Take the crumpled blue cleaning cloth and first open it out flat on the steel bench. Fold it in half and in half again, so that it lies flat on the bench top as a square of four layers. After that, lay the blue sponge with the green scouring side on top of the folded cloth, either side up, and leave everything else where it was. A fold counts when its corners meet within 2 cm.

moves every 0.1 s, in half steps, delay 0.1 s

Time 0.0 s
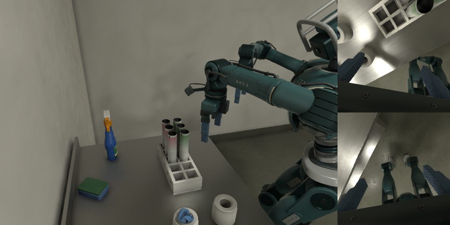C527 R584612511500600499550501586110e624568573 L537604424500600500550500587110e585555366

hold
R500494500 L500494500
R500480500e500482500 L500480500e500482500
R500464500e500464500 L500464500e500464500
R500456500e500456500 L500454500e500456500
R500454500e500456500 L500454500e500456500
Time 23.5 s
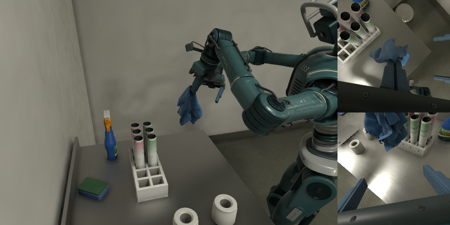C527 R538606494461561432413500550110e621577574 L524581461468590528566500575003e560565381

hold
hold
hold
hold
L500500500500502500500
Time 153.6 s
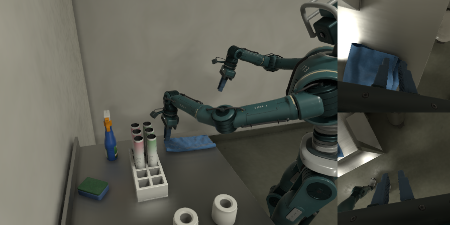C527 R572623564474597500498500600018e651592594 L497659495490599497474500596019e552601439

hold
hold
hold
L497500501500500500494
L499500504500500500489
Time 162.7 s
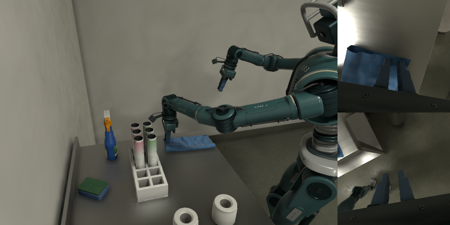C527 R572623564474597500498500600018e651592594 L498663497494600502482497598015e552600440

L497502507500500500508
L499502508
L499502508500500500508
L498502510
L497498507
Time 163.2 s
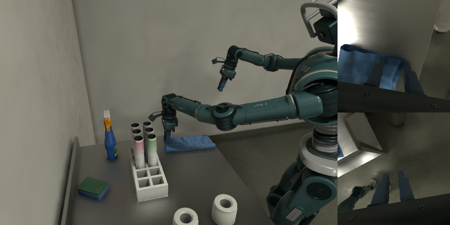C527 R572623563474597500498500600018e651592594 L498662499494600503482496598038e552600443

L498480506
L499460504
L504450501500502500500
L513452501500508500500
L526458499498526499500
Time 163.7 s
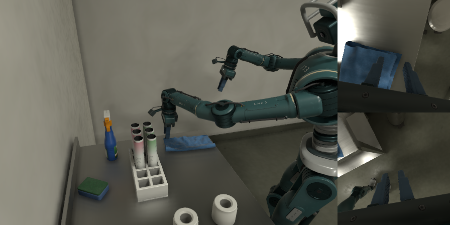C527 R572623564474597500498500600018e651592594 L498655501494600502483497598039e551597443

L539462500496544499500e489486468
L550466498495554496500
L555468496495558496494
L553478495495560496500
L549488495497560497491
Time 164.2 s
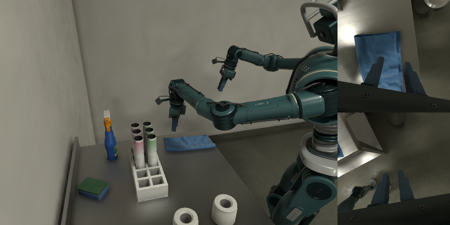C527 R572623564474597500498500600018e651592594 L509645500496600502524500597036e549594434

L549496495497560497500
L548498493497560497494
L549498491499560497500
L550498492499560497495
L548498493497558497500
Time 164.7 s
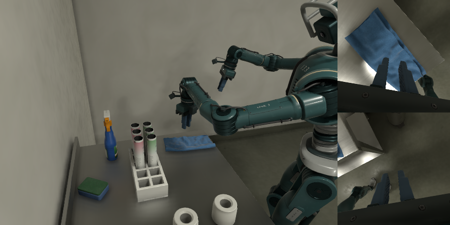C527 R572623564474597500498500600018e651592594 L523643498498600501573501568021e549595427

L545498494497554497500e499496487
L536498495499544497500e498494489
L526498495499532497500e499496491
L514500497499518497500
L504500500500506500497
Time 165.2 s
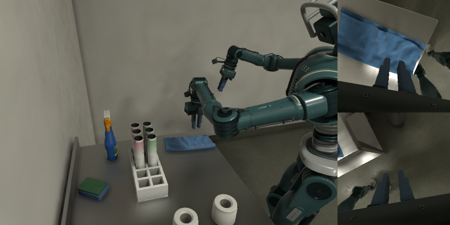C527 R572623564474597500498500600018e651592594 L534642496499600500596501529016e548595423

hold
hold
hold
hold
L506524500
L514550503
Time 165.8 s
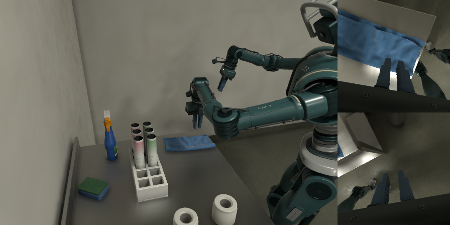C527 R572623564474597500498500600018e651592594 L534643496499600500597501526013e548595423

L518564503
L516564502
L513554501
L506540500
L504532501
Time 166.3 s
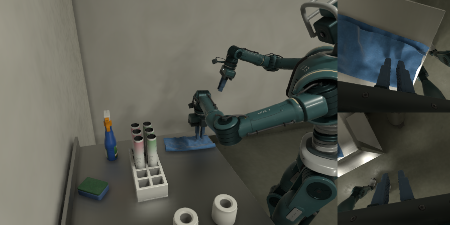C527 R572623564474597500498500600018e651592594 L538659497499600500596501526013e551602423

L502528501
L500518500
hold
hold
hold
L507504498
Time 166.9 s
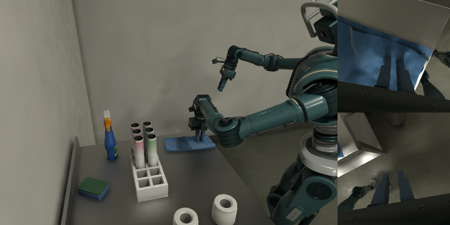C527 R572623563474597500498500600018e651592594 L538663497499600500597501526013e552604423

L516504498
L520504497
L520504497
L520504497
L520504497
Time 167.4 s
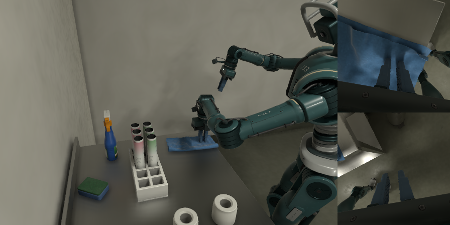C527 R572623564474597500498500600018e651592594 L542663497499600500596501526013e552605422

hold
L507500498
L508478501
L514454503500500500505e490478503
L518452509498500510500
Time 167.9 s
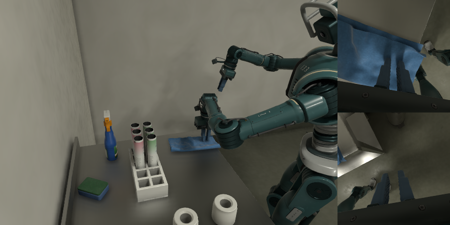C527 R572623564474597500498500600018e651592594 L546659497499600500596501526013e552605422

L522466511495500519508
L524482511492500525500
L522492511491500529507
L523496513490500532500
L523498513491500533507
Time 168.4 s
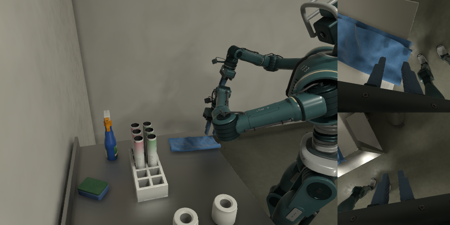C527 R572623563474597500498500600018e651592594 L551653500478597494594523526032e551601428

L523500513491502533500
L523498513492502531507e504486555
L523496513492500531500e503474559
L521496512493500529503e507474560
L518498509493500523500e509484549
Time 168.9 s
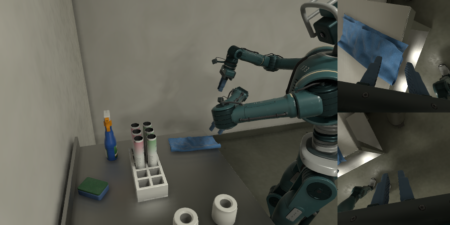C527 R572623564474597500498500600018e651592594 L558652503449585487582553522049e552599442

L510498506494500515500e509488538
L506500502497500507500e505494519
Le502500505
L502502501500500500500
L500500500
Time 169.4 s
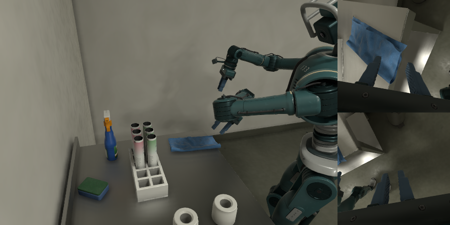C527 R572623563474597500498500600018e651592594 L560652505440579484576562521049e553596451

L498502499
L491518495e496490499
L482534491e495488496
L478532491e496492494
L481528495
L481526495
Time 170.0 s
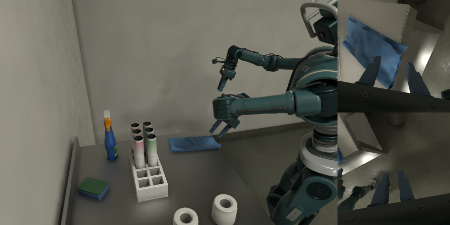C527 R572623564474597500498500600018e651592594 L557658503440579484576562521049e553594450

L483524493
L489514496
hold
hold
L502500501500500500484
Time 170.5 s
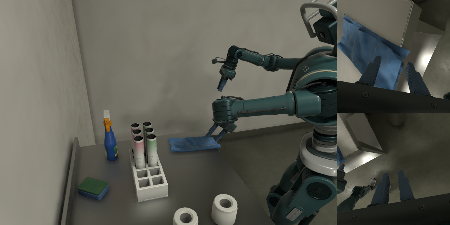C527 R572623564474597500498500600018e651592594 L553662502440579484576562521049e552596448

hold
hold
hold
L500500500500500500483
hold
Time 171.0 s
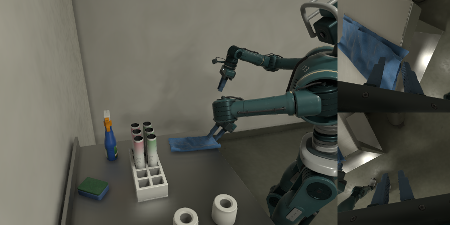C527 R572623564474597500498500600018e651592594 L553662502440579484576562521033e553596448

hold
hold
L500500500500500500492
L500500500500500500492
hold
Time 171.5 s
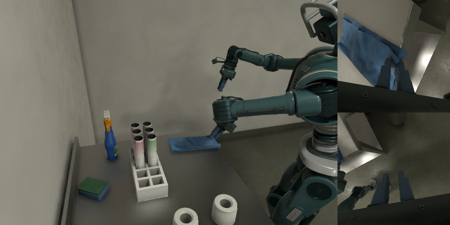C527 R572623564474597500498500600018e651592594 L553662502440579484576562521008e553596448

L498500499500500500495
hold
hold
hold
hold
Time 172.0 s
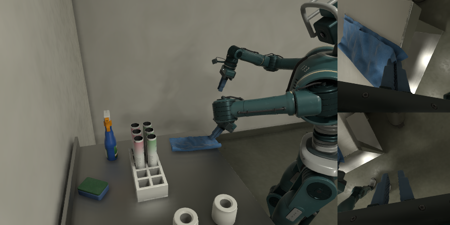C527 R572623563474597500498500600018e651592594 L553662502441579484576562521003e552596448

hold
hold
L504488501
L509474504
L522474504
L533482504e504484523
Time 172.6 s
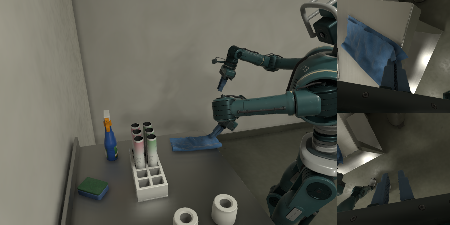C527 R572623564474597500498500600018e651592594 L555659503441579484576562521003e552595448

L539488504e507476533
L543492506e508474535
L543494506e510476536
L536494506e509478531
L521496502e507488520
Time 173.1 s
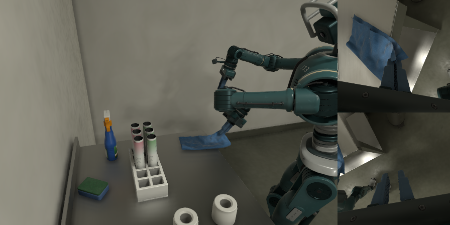C527 R572623564474597500498500600018e651592594 L566656504440579484576562520003e554589457

L506500500
hold
L500500500
hold
L492492499502500494500
L475478499503502480500
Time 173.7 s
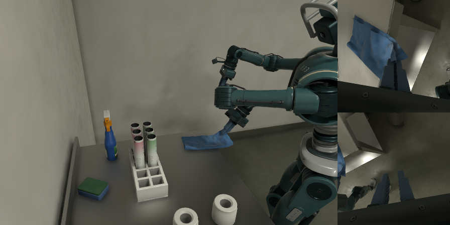C527 R572623564474597500498500600018e651592594 L568656504441579484576561520003e555588459

L460468497505502470500
L451462498507502466500
L451458498507504466500
L451456498507504464500
L451462498507502464500
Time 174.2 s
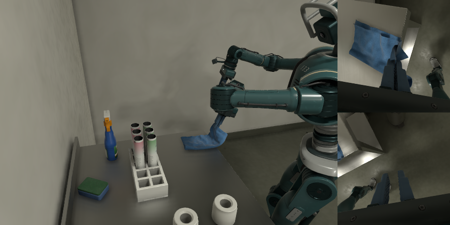C527 R572623564474597500498500600018e651592594 L556646504466594490591535521003e548581442

L451468498507502464500
L451480498507502464500
L452494496509502467500
L450512496509504467500
L450526496507504464500
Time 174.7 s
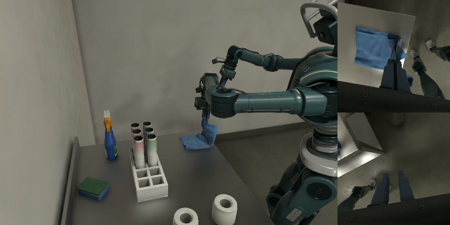C527 R572623564474597500498500600018e651592594 L543640503499600498598501520003e546580429

L452534496507504464500
L452536496507504466500
L453536495506502468500
L457536496505502470500
L463534496506502474500
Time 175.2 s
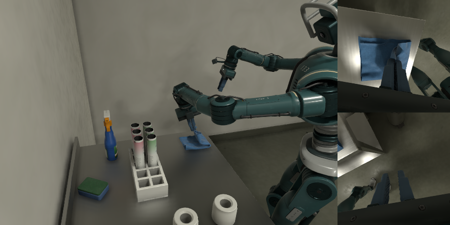C527 R572623564474597500498500600018e651592594 L530649502533594505593467516003e547588432

L473530498504502484500
L479526498501502492500
L482528497500502494500
L486522499500500494500
L494510500
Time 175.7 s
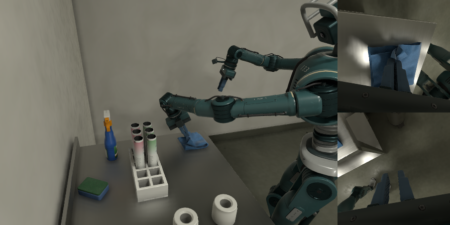C527 R572623564474597500498500600018e651592594 L523657501546589507588454513003e551594445

hold
hold
L504480501499490508500
L509462504496480516500e476476424
L514454503497476520500e477468427
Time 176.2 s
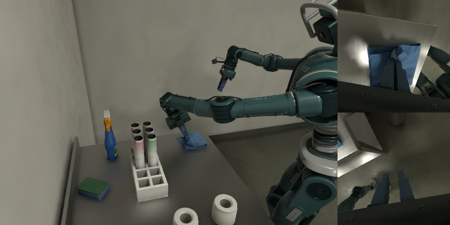C527 R572623564474597500498500600018e651592594 L523655502542590508589457518003e551593444

L519454505497480518500e484466442
L521456506495488518500e489468461
L521458506495496519500
L523460507495500519500
L525460508493500519500
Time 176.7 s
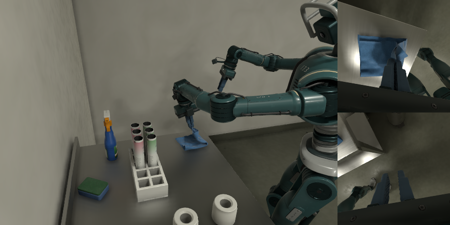C527 R572623564474597500498500600018e651592594 L529643503522597508592476530003e546585430

L523462507493500517500
L521468506494500515500
L511482504496500509500
L504492501
L500500500
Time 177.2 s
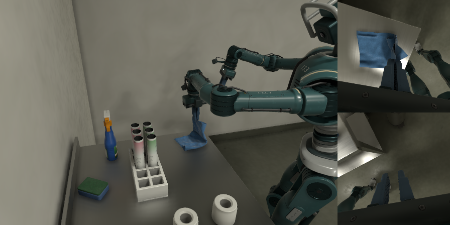C527 R572623564474597500498500600018e651592594 L534635504509600503595490531003e546578429

hold
hold
R485510490496490505497
R469520480493478512500e501508498
R457526473493470519495e498520493
R450530468491466524495e499528491
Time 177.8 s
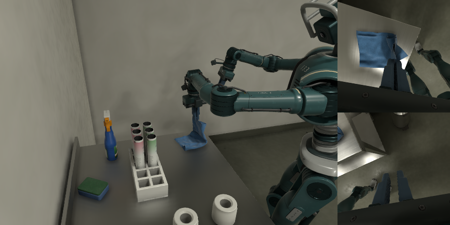C527 R569625561470595495490502599015e651593593 L534635504510599503594490531003e546578430

R445532464488462525500
R447532465489462524500
R448532463489464524500
R448530463488462525497
R448530463490462526500
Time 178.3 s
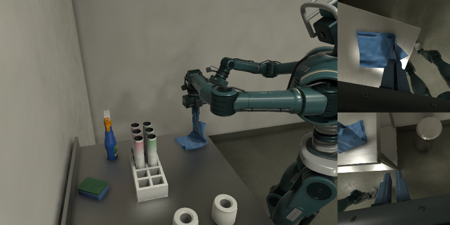C527 R555634552456586472456506590010e648601589 L534635504510599503594490531003e546578430

R452530462490464526495
R457530462491466524500
R461526461492468521500
R466526461492474514500
R470526461492480510500
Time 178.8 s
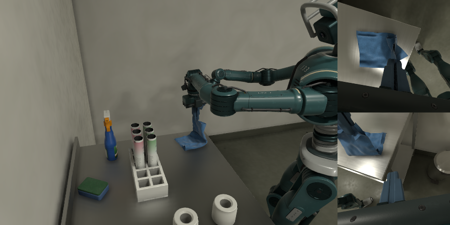C527 R542643541453571448427501568000e641610581 L534635504510599503594490531003e546578430

R474526456492484505500
R475524454493484506500
R476524452493484506500
R478524453492486503500
R478524453494486504500
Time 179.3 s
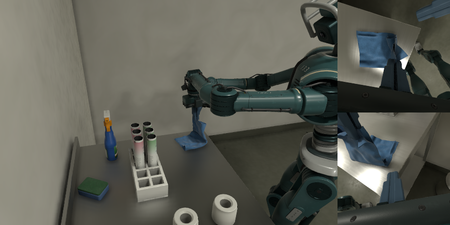C527 R534650528459564435416501554000e632614570 L534635504510599503594490531003e546578430

R478524451493484506500
R478524451494484504500
R477524455494486504500
R478522457494488504500
R482518463494488504500
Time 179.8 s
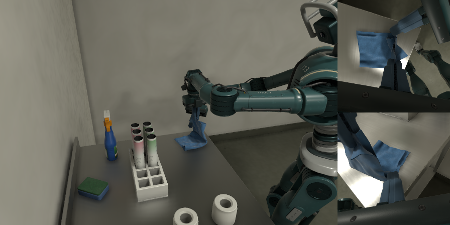C527 R528656515467557425409501541000e621614555 L534635504510599503594490531003e546578430

R492510477
hold
hold
hold
R495504485
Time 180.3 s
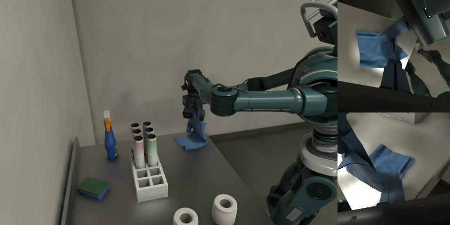C527 R526659510470554422407500536000e615610546 L534635504510599503594490531003e546578430

R489506472
R490512477
R494518489
R498512495
hold
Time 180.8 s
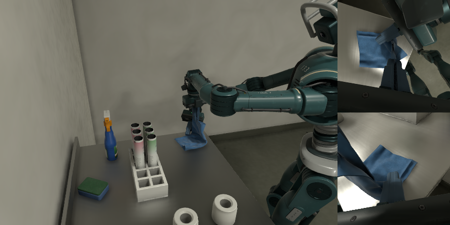C527 R524661506470554422407500536000e612607540 L534635504510599503594490531003e546578430

hold
hold
R500504500
R500506500
hold
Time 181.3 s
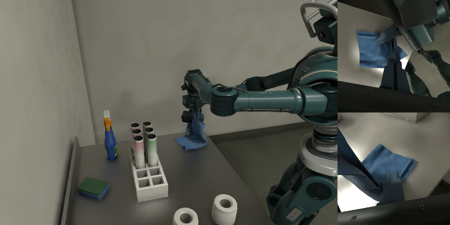C527 R524662505470554422407500536000e611607539 L534635504510599503594490531003e546578430

hold
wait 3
Re493488491
hold
hold
L500500500
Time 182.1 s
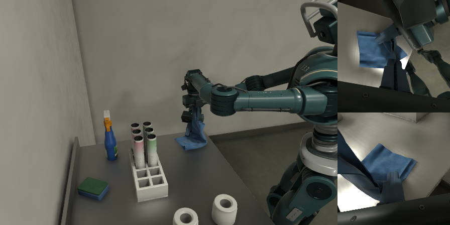C527 R524662505469554422407500536000e610604537 L534635504510599503594490531003e546578430

hold
hold
R502504501
R503506499
hold
hold
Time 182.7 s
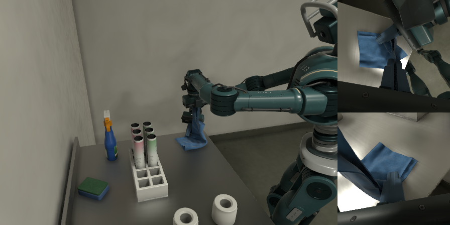C527 R525663505470554422407500536000e610605537 L534635504510599503594490531003e546578430

hold
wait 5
R497504503503506499500
R497508503503514499500
R501506503503514499500
hold
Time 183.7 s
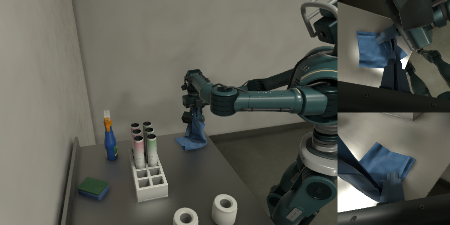C527 R524664505465556425409500542000e614611542 L534635504510599503594490531003e546578429

R500506500
hold
hold
hold
L484514496502498494500
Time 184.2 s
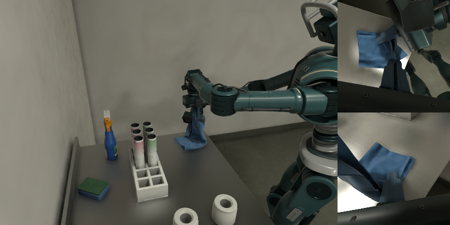C527 R524664505464556426410500544000e616613544 L534635504510599503594490531003e546578430

L467528491504496489500
L461532489506496485500
L463532490506498485500
L465532491505496487500
L467534491505496487500
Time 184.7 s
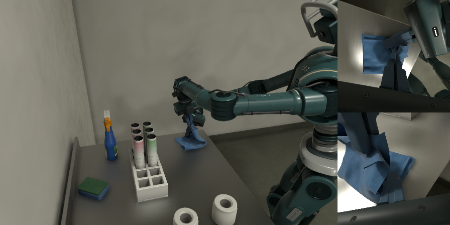C527 R524664505464556426410500544000e616613544 L525642502521597508592477533003e546583430

L471530493505498487500
L477528493504498489500
L481526495504498489500
L481526495504498489500
L480526497504498489500
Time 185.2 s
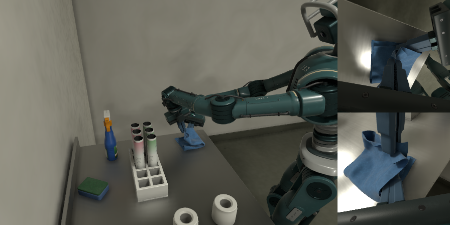C527 R524664505464556426410500544000e616613544 L518650500533594513587465533003e548589435

L480526497504498489500
L480526497504496489500
L482524495502498488500
L491514496
L498504499501498498500
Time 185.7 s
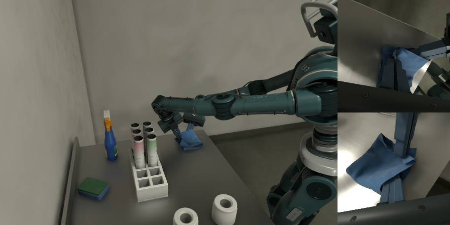C527 R524664505464556426410500544000e616613544 L514657499543588518582453533003e552593450

hold
L498500499500500500500
hold
hold
hold
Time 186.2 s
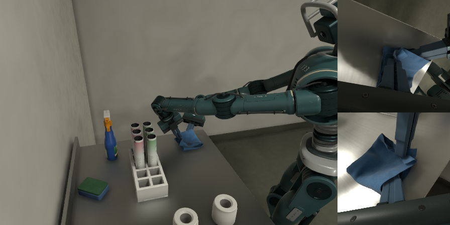C527 R524664505464556426410500544000e616613544 L514657499543589518582454533003e553593451

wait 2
R502500505
R505494510
R506490517
R506490524
R504492527
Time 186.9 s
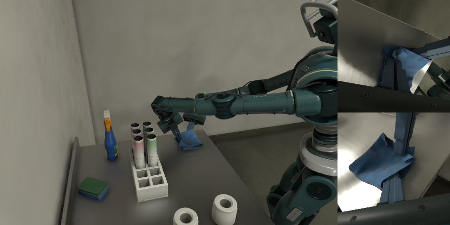C527 R525662508464557426410500544000e618614547 L514657499543589518582454533003e553593451

R504492529
R504492527
R504488527500498500500
R505484536503496499500
R505478543508492497500
